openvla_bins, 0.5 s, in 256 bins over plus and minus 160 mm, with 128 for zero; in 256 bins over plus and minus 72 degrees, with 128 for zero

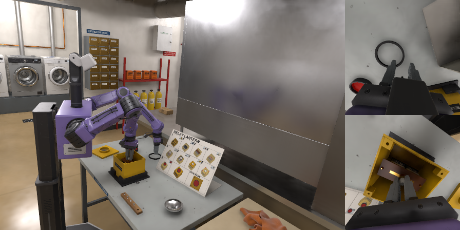R -276 274 1444, -8 96 28, -97 -14 19, 15. L -125 275 1695, -8 96 28, 16 29 -94, 36. Base. Camera 809, 8 -96 -28

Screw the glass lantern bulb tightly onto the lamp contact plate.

128 127 128 120 226 157 26 128 128 128 128 128 128 98 128 128 128
